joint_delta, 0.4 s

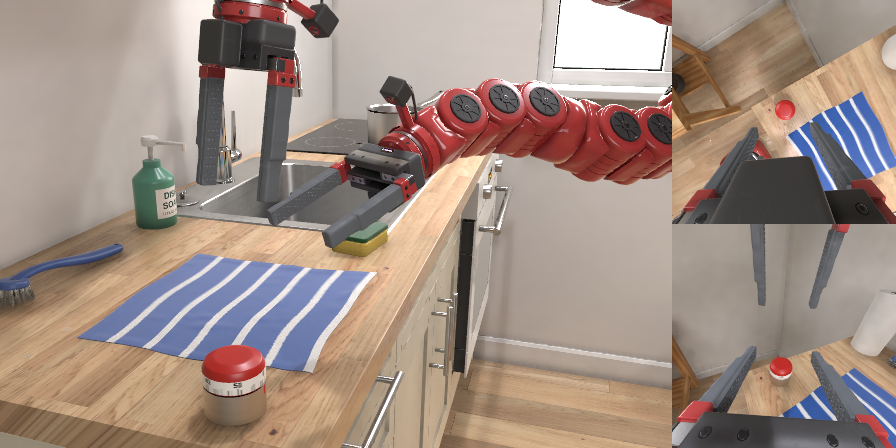R joints 4 13 -29 14 1 -16 135, 655 340 177, 48 82 -31, 87 -50 0, 80. L joints 41 35 -15 4 -1 -37 54, 695 408 236, 7 15 -99, 91 -41 0, 76. Torso joints 755. Camera 427 922 380, 30 -90 -31, -95 -32 0

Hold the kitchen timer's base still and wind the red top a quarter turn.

R505500498498499501499500 L499500501499501501500500 T459
